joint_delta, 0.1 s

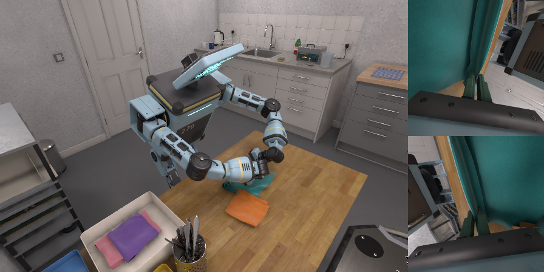R joints 94 0 -95 61 112 -105 -36, 375 1 804, -73 -13 -67, 66 11 -74, 9. L joints 98 33 -104 85 126 -94 -32, 345 160 805, -82 -14 -56, -55 -10 83, 7. Torso joints 417. Base. Camera 917 -710 1651, -61 58 -54, 71 70 -4

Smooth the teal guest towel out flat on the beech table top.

R495491497478495496486499 L491494498484494498489499 B500500500
